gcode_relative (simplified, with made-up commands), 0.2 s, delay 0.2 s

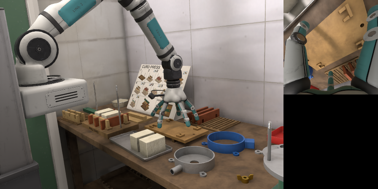R 573 -111 64, 0 0 -100, 99 -10 0, 158, tips 0 -91 145, 112 -36 129, 56 77 144, -56 77 144, -111 -36 130. Base. Camera -243 -822 423, 65 73 -21, 73 -68 -9

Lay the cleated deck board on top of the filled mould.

G91 G1 X-1.9 Y0.6 Z-10.9 A0.0 B0.0 C0.0 S157.7
